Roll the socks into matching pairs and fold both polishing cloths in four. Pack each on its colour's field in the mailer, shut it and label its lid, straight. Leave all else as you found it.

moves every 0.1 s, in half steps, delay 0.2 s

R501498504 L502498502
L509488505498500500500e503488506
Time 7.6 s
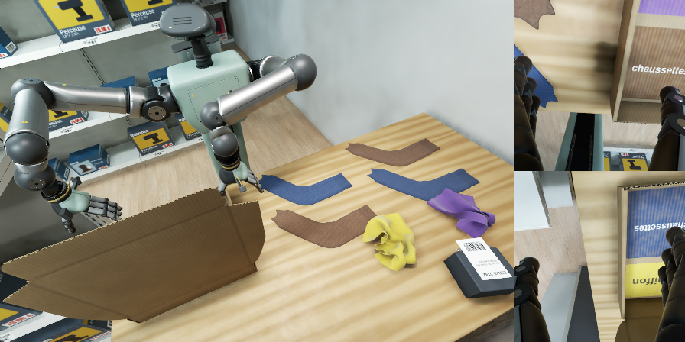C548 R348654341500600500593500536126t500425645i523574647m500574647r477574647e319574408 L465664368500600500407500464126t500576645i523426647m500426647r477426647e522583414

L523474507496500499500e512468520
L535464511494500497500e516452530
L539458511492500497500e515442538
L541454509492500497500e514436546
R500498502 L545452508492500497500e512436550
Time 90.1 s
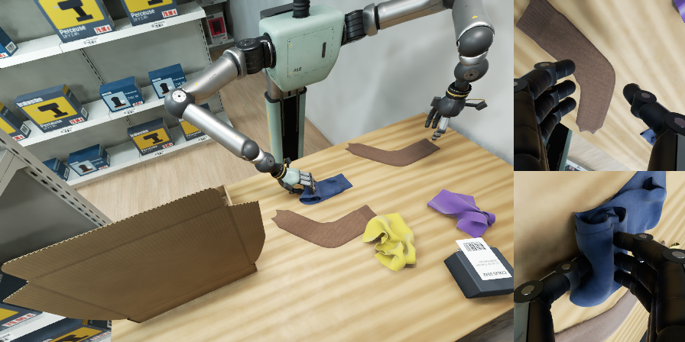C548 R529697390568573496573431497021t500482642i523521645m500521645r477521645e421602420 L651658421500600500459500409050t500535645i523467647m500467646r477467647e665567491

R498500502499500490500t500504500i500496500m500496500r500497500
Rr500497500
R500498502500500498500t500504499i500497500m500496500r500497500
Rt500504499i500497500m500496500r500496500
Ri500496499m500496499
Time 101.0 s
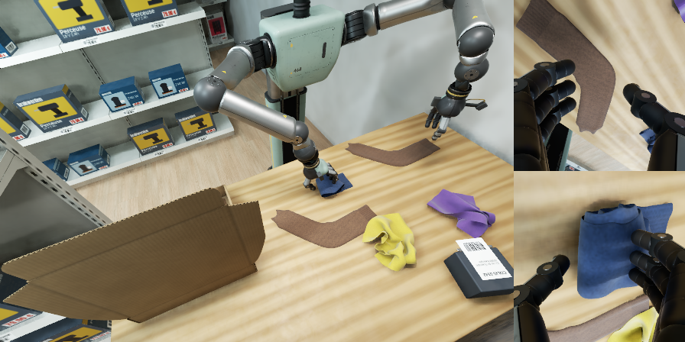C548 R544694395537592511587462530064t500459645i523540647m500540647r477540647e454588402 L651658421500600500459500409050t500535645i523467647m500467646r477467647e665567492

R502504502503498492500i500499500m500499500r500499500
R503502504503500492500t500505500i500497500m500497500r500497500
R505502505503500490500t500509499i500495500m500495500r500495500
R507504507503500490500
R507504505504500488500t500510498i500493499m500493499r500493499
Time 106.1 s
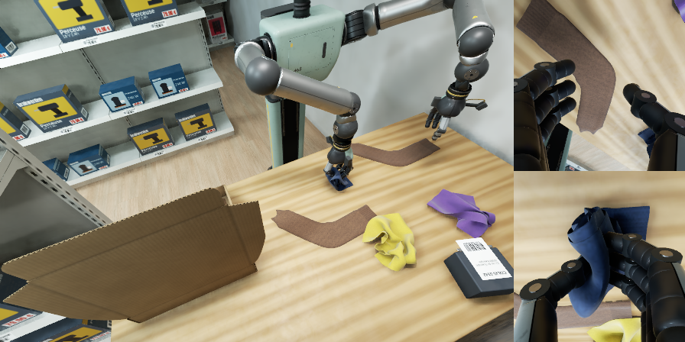C548 R560686401494600496593507535012t500486644i523513646m500516646r477512645e500576402 L651658421500600500459500409050t500535645i523467647m500467646r477467647e664567491

R519502511489498525500e598506539
R521506511489498525500
R521508511491498523500
R521510511491498521500
R521510511491498521500
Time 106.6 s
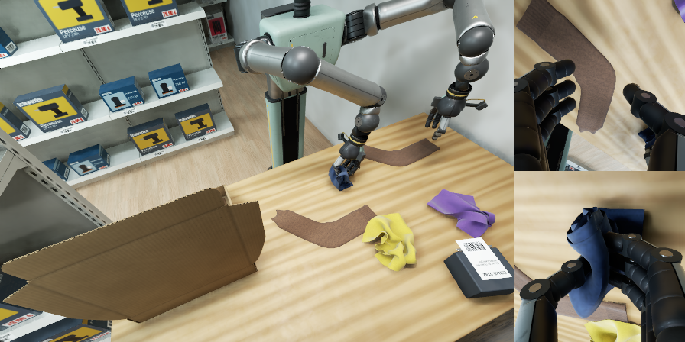C548 R565687403473595487589530535012t500486644i523512646m500516646r477512645e521576410 L651658421500600500459500409050t500535645i523467647m500467646r477467647e664567491

R517512510491498519500t500508497
R517512510492498517500
R513508508494498511500t500507498
R507504507t500503499i500499500m500496499r500500501
R505502505501500496500t500495501i500505501m500501500r500505501
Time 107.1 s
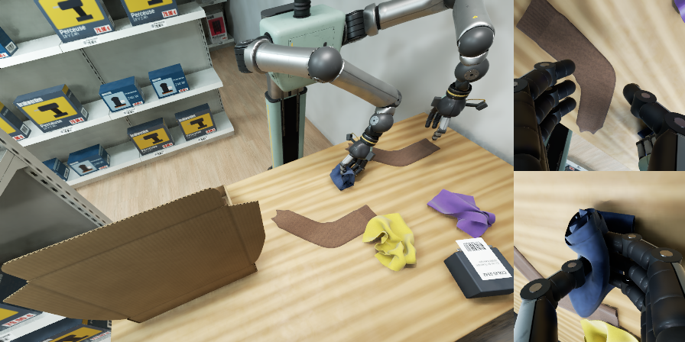C548 R571690405457588480581547534011t500487644i523512646m500516646r477512645e540584422 L651658421500600500459500409050t500535645i523467647m500467646r477467647e664567491

R505504507503500494500t500492501i500507501m500504500r500507501
R509502507503500494500t500494501i500505501m500502501
R515502510501500494500t500492500i500506500m500505500r500506500
R519502511503500492500t500496500i500502500m500502500r500502500
R523504513506500489500t500493500i500505500m500504500r500505500
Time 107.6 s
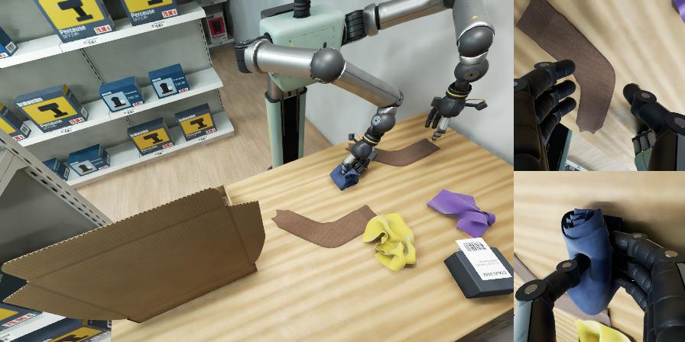C548 R574692407460590481583544534022t500479645i523519647m500519647r477519646e542585424 L651658421500600500459500409050t500535645i523467647m500467646r477467647e664567491

R525504511506500487500t500498500i500502500m500502500r500502500
R527502512506500485500t500496500i500505500m500505500r500505500
R523500511506500483500t500499500i500503500m500503500r500503500
R515498510507500481500t500496500i500505500m500506500r500506500
R509496507509500481500t500498500i500502500m500502500r500502500
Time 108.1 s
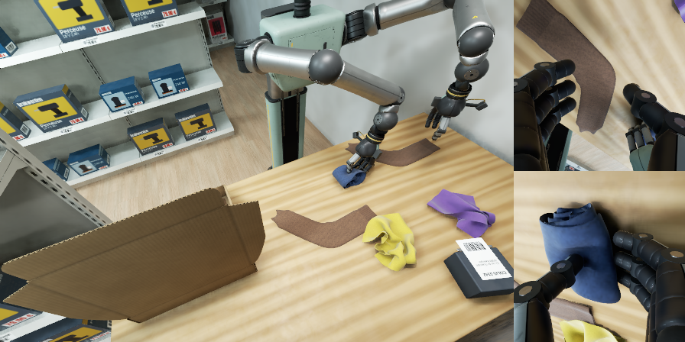C548 R582693410471595486588532536033t500473645i523524647m500524647r477524646e539585421 L651658421500600500459500409050t500535645i523467647m500467646r477467647e664567491

R505496505509500481500t500495500i500505500m500505500r500505500
R500494502506500483500t500493500i500507500m500507500r500507500
R496492501506498483500t500493500i500508500m500507500r500507500
R492486501508498483500r500505500
R490480499508500483500e449484471
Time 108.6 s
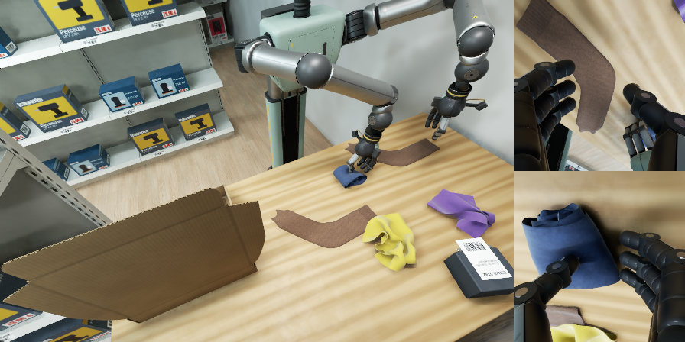C548 R584692411488599492591514538047t500467645i523532647m500532647r477532647e528583413 L651658421500600500459500409050t500535645i523467647m500467646r477467647e664567491

R488474496508500483500
R488472496506500485500r500501500
R486470498506500485500
R486466498506500487500
R486466496506500489500
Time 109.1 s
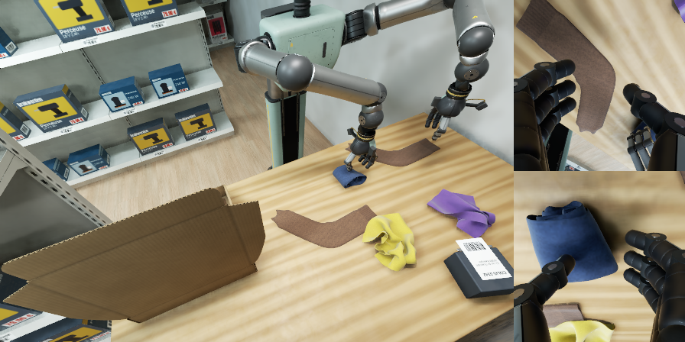C548 R582686410501600498592499539052t500465645i523535647m500534647r477534647e517580407 L651658421500600500459500409050t500535645i523467647m500467646r477467647e664567491

R484468496506500489500
R488476498505500491500
hold
hold
R498498502
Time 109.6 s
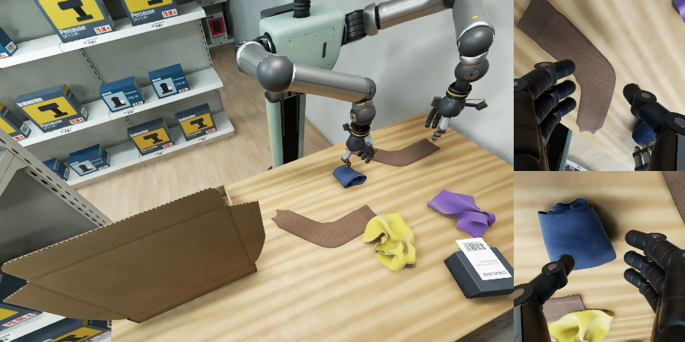C548 R579679409512599503591488539052t500465645i523535647m500534647r477534647e503576403 L651658421500600500459500409050t500535645i523467647m500467646r477467647e664567492

hold
hold
hold
R494498499
hold
hold
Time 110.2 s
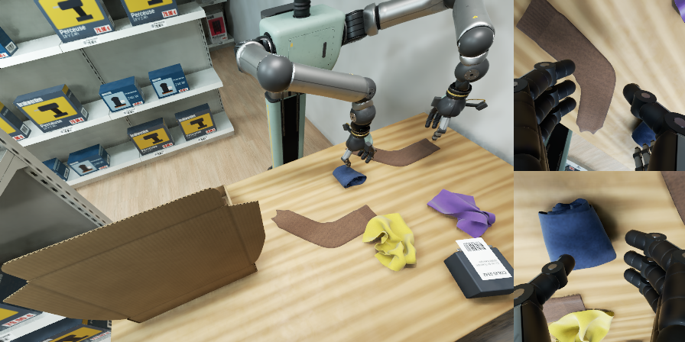C548 R579679409511599503592488539052t500465645i523535647m500534647r477534647e503576403 L651658421500600500459500409050t500535645i523467647m500467646r477467647e664567491

hold
Lt500502501i500496501m500498501r500496501
Lt500512503i500483502m500488503r500484501
Lt500523504i500457498m500473503r500458498
Lt500533501i500442487m500465500r500442487
Lt500530498i500454486m500470497r500453487
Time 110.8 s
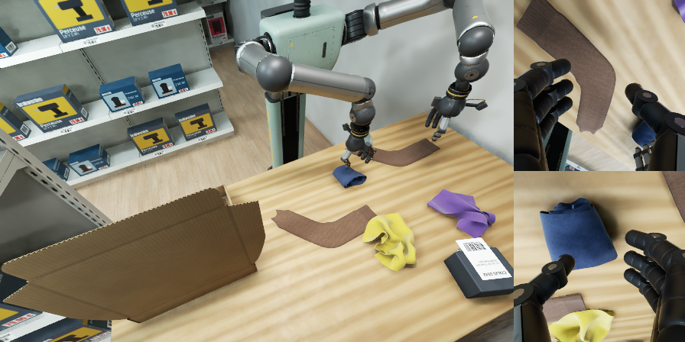C548 R579679409511599503592488539052t500465645i523535647m500534647r477534647e503576403 L651658421500600500459500409069t500543648i523451649m500456650r477452649e664567491

Li500472487r500471486
Lt500514496i500484489r500485489
Lr500493494
Lt500504498r500492493
R488496496500502500500 L491498495t500500499m500501500r500494495
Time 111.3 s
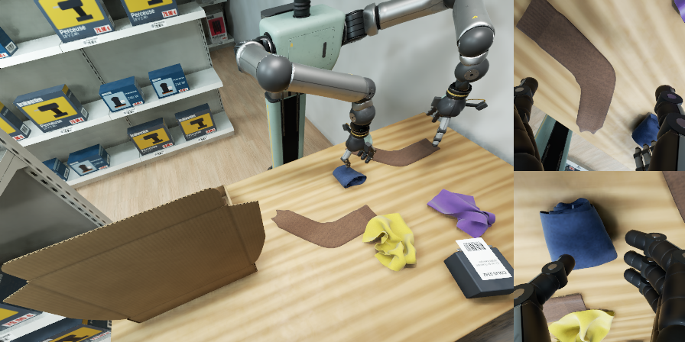C548 R579679409511599503592488539052t500465645i523535647m500534647r477534647e503576402 L651658421500600500459500409126t500573646i523400632m500427647r477404635e664567491

R475492489500506502500 L478496481500506498500t500496501i500498498m500507502r500497497
R464488481499510504500 L466498469498510498500t500499500m500501500r500498498
R457486476499514504500e472488496 L457500462499512496500t500497500m500503500
R455484476499514504500e470484498 L455502462499512496500t500496499i500497497m500502499
R451486475499514504500 L451502459499514496500m500503499
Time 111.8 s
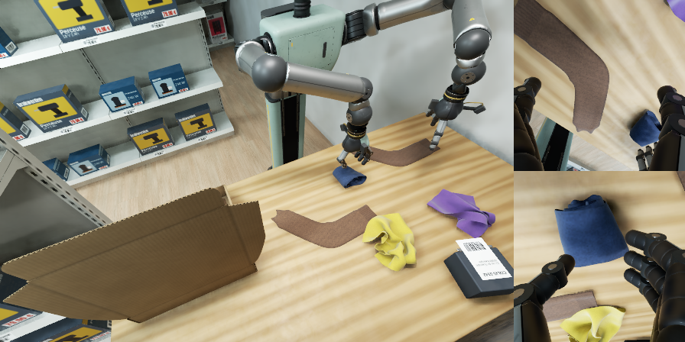C548 R572677405509600502594491532052t500465645i523535647m500534647r477534647e497575402 L645659415502600499454500411125t500573645i523400632m500430647r477398630e661566485

R449488473499516506500 L451504459499514496500t500494499m500505499
R447490471499518506500 L449506459499516496500t500496500
R444492468499518506500 L447506455498516498500t500494500m500506500
R440492468501518506500 L446506453498516498500t500492500m500505500
R440494466501518506500 L444510450499518496500t500491500m500508500
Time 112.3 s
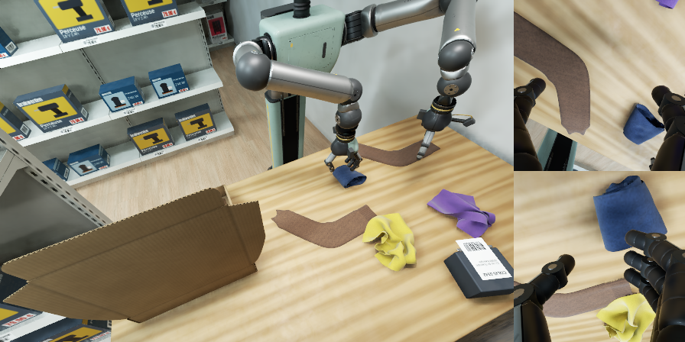C548 R559674397505600500598495517052t500465645i523535647m500534647r477534647e487572401 L632660403505600498442501419111t500566645i523401632m500437646r477398629e651566472

R440496466499518506500e466496500 L444510450497518494500t500492500m500509500
R440498464499520504500i500499500e464494501 L442512450497518496500t500493500m500511500
R440500464500520502500 L444516452497518496500t500494500m500511500
R440504466498520500500t500501500m500499500r500499500 L443518456497516496500t500494500m500512500
R440506468498522498500 L441520458497516496500t500493500m500505500
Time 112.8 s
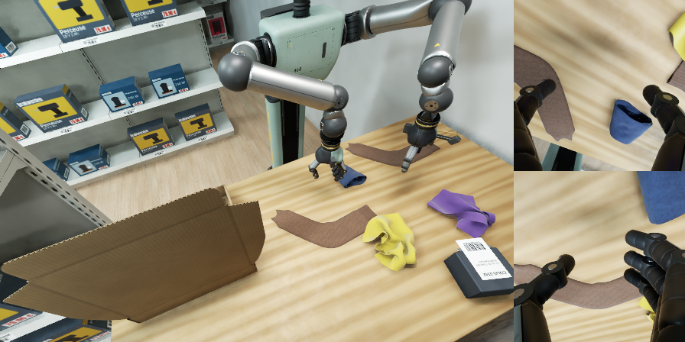C548 R544673388501600501600499501052t500465645i523534647m500534647r477534647e478571401 L618663390508600496430502428090t500556645i523401632m500448646r477398629e640567461

R440510468500522498500 L443520458495516495500t500492500m500505500
R440512468500520500500i500498500r500498500 L445520459493514495500t500492500m500505500
R444512466498520500500t500501500i500499500r500499500 L447524459492512497500t500492500
R446514467498520498500t500505499i500498500m500497500r500498500e467510506 L447528459492512497500t500492500m500505500
R448518467498518498500t500502500m500498500 L449532461495512495500t500492500m500505500
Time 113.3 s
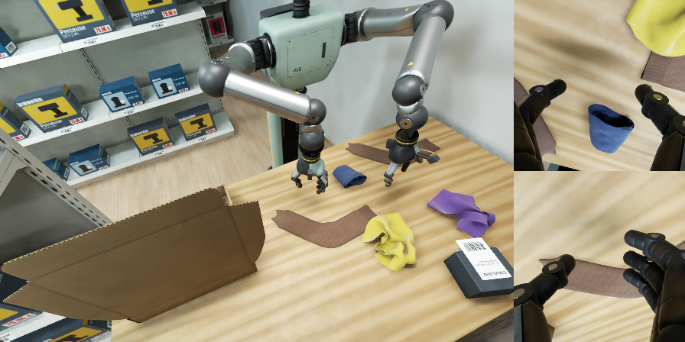C548 R526676378502600499598498479050t500465645i523533647m500533647r477533647e460575402 L601670377511599490420503440069t500546645i523401632m500459646r477398629e621573448

R448518467498518498500t500503500i500498500 L450530463495512495500t500496500m500505500
R450520469500518498500t500506499i500496499m500497499r500496500 L454530468492512497500t500496500m500505500
R453520472500518500500t500501500i500499500m500499500r500499500 L456530470492512497500t500495500m500505500
R459520474498516500500t500504499i500497499m500497499r500498499 L459530472494512497500m500505500
R461522477498514500500t500499500i500499500m500499500r500499500 L461528475494510497500t500495500m500505500
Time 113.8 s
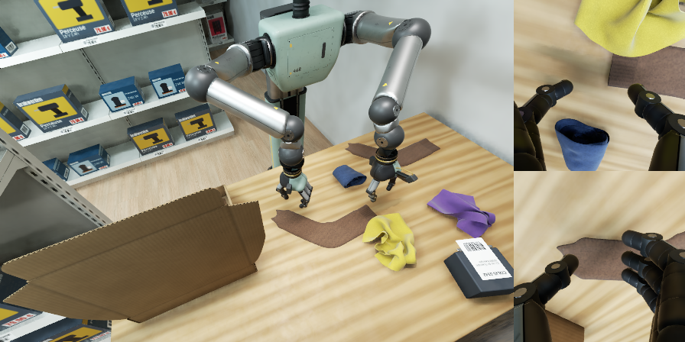C548 R512682368504600499593496463042t500470645i523530646m500530646r477530647e451579404 L587679366513598483414503449055t500539645i523401632m500466646r477398629e606581442

R462522479498514498500 L463526475494508497500t500495500m500505500e457548488
R466520481500512498500 L468526480494508497500t500494500m500504500e461552491
R475516489500510500500 L479520487496506497500t500494500e471538492
R488506496 Lt500496499i500497497m500505499r500501501
R500498502 L502498502m500501500r500499500
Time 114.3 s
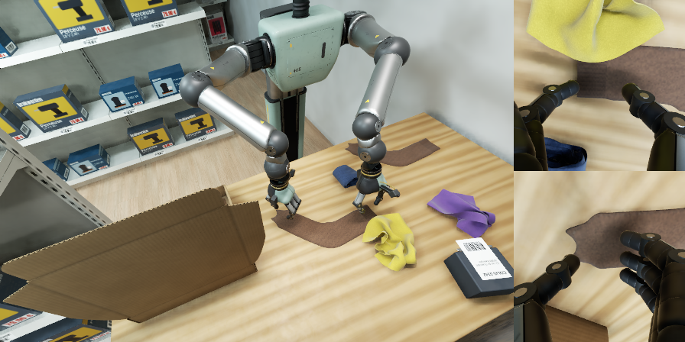C548 R502689362505600498587495452042t500470645i523529646m500529646r477529647e446583405 L578687359514597479410504456042t500532645i523401632m500472647r477398629e596591440

hold
Li500497498
hold
Li500496496
R506496503 L503498506i500498498
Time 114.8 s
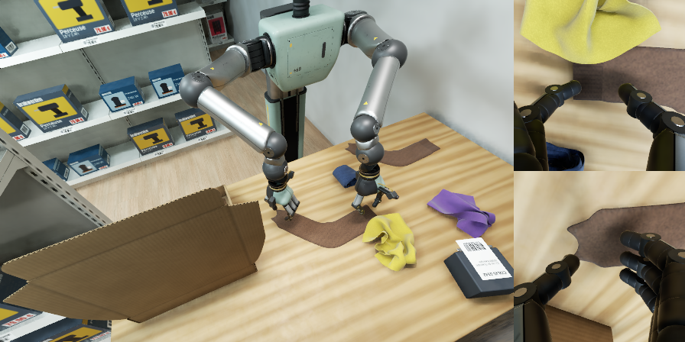C548 R502689362505600498587495451042t500470645i523529646m500529646r477529647e446583405 L578687359515597478410504456038t500529644i523400632m500473646r477398630e595591440

hold
hold
hold
hold
R502504502 L501506504
R502510502 L501514504
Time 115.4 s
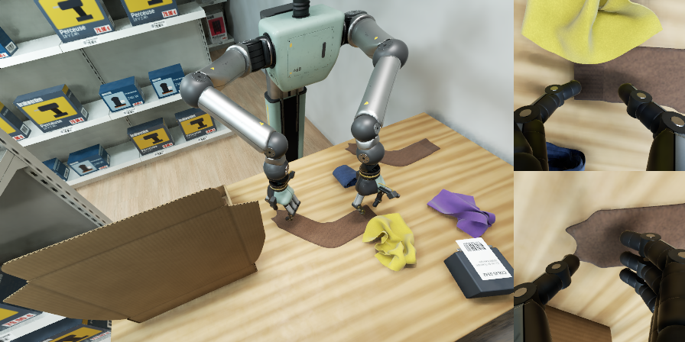C548 R502688362505600498587495451042t500470645i523529646m500529646r477529647e446583405 L578687359515596478410504456038t500529644i523398629m500473646r477398630e596591440

R500516502 L501520504
R498520500 L502522502
R498522500 L502526502
R498522500 L501530504
R500522502e511506495 L503528504
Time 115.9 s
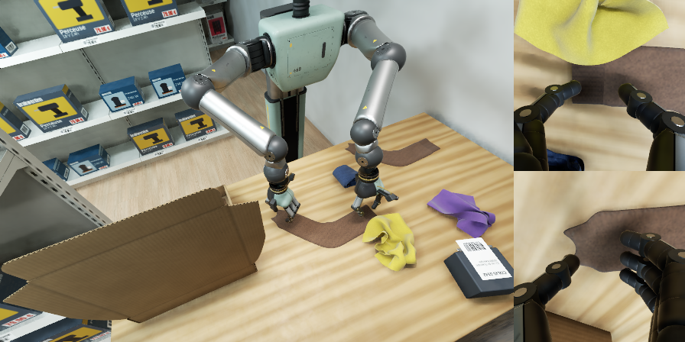C548 R502693362505600498587495451042t500470645i523529646m500529646r477529647e447586404 L579692359515597478410504456038t500529644i523398629m500473646r477398630e595595440

R501520504e511506495 L501524504
R502514502e504512497 L499520506
R502512502t500501500i500499500m500499500r500498500e503518496 L499516504t500499500m500501500
Rr500499500 Lm500503499
R502502502498500498500t500505500i500498500m500498500r500497500 Lt500496500i500503503m500509498r500501501
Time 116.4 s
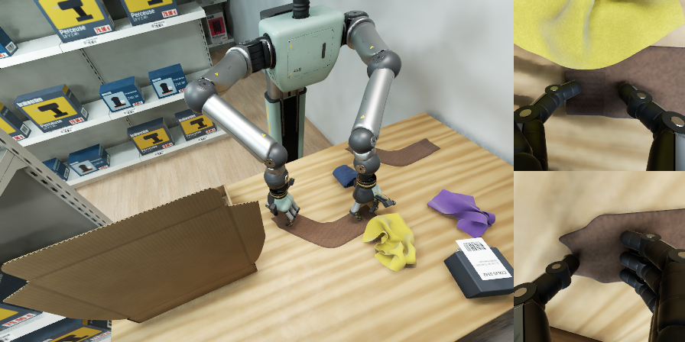C548 R502698362505600498587495451042t500470645i523529646m500529646r477529647e448589404 L579699359515596478410504456038t500529644i523398629m500473646r477398630e593600440

Rt500509498i500496499m500495499r500496499 L503506506502500498500t500492499i500506505m500515496r500505504
R504502501498500498500t500511498i500495499m500494499r500495499 L503506506503498496500t500490498m500515496r500508506
R504502501499500496500t500510497i500494499m500494499r500495499 L503506506503498494500t500490498i500506505m500512497r500507506
R504500501497500496500t500508498m500495499r500495499 Lt500491498i500506505m500508498r500506505
R502500500497500496500t500506499i500495500m500496500r500495500 L503504506503500494500t500493499i500507505m500506499r500507504
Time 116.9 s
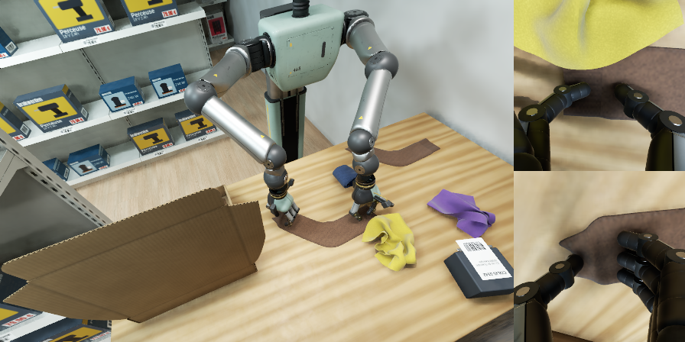C548 R502699362506600497587493451030t500477643i523525646m500524646r477525646e447590404 L578699359515596478410504456016t500522643i523403634m500487643r477404635e591601440

R504498501499500496500m500496500 L505504507503498494500t500496501i500507505m500501501r500507505e467530502
R504498503499500496500t500504500i500496500m500496500r500496500 L503504506503498494500t500496500m500503500
R504498503t500504500i500496500m500496500r500496500 Lt500495500i500505503m500505499r500506504
R502498500498500498500t500504500i500496500m500496500r500496500 L505504507503498496500t500495500r500502501
R504500499496500497500t500504500i500496500r500496500 L505504507503498496500m500505499r500500499
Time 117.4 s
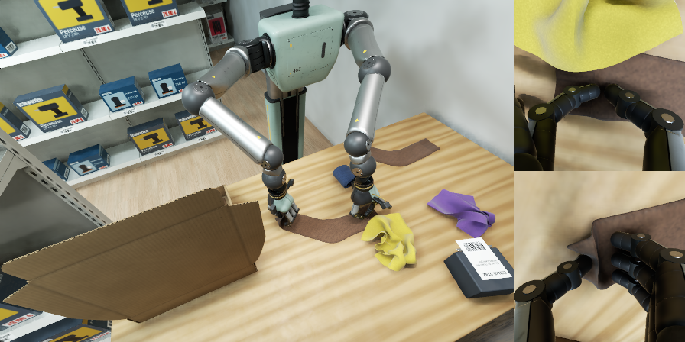C548 R503699361510599495587489451017t500485642i523519645m500519645r477519646e445590405 L578699359519596480411509455002t500513641i523411640m500494642r477411640e586604440

Rt500504499i500496499m500496499r500496499 L503502506503500496500t500496500i500503501m500504499r500499499
R502500500498500498500i500496499m500496499r500496499 Lt500496500i500503501m500505499r500502501
Rt500503499r500496499 L505504509i500503502m500506498r500506503
Ri500497500m500497500 Lt500496500i500505502r500505503
Rt500502500 Lt500496499m500507497
